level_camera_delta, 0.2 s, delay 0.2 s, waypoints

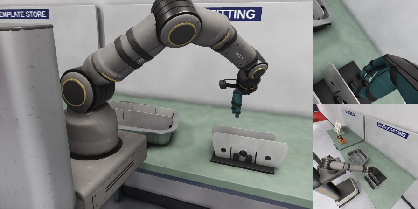R 273 328 828, -1 100 1, 17 -1 98, 24, tips 13 21 104, 20 58 105, 5 57 105. Base. Camera 483, 0 34 94, 100 0 0

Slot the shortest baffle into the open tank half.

R527537490499523499499t500500500i500500499 B500501500
